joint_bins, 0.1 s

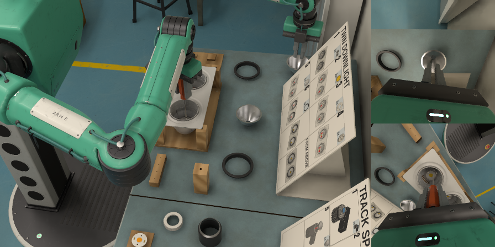R joints 84 24 -79 111 -93 100 25, 489 -29 945, 0 0 -100, -88 48 -1, 25. L joints 83 20 -79 42 -100 91 -79, 806 251 881, 0 0 -100, 98 -17 0, 9. Torso joints 570. Base. Camera 738 -957 1868, -18 65 -74, 98 19 -6

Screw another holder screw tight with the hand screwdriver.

128 128 128 128 128 128 137 0 128 128 128 128 128 128 128 23 128 128 128 128
